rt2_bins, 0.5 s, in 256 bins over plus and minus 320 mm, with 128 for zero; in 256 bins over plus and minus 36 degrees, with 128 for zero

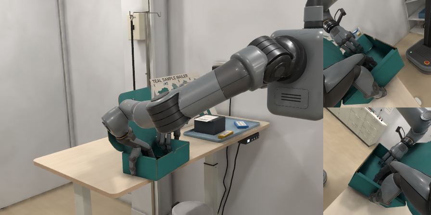R 561 85 931, -1 1 -100, -16 99 1, 31, tips 17 16 124, 25 63 124, 6 64 124, -14 62 121. L 537 270 904, -1 6 -100, 1 100 6, 56, tips 17 -10 124, 27 -88 124, 6 -76 124, -16 -86 121. Base. Camera -393 1074 1392, 70 -69 -21, -71 -71 -3

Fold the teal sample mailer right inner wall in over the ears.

0 128 127 127 128 127 128 186 128 129 128 128 127 128 128 128 128 128 128 128 128 128 128 128 128 128 90 128 129 128 128 129 128 128 124 128 128 128 128 128 128 128
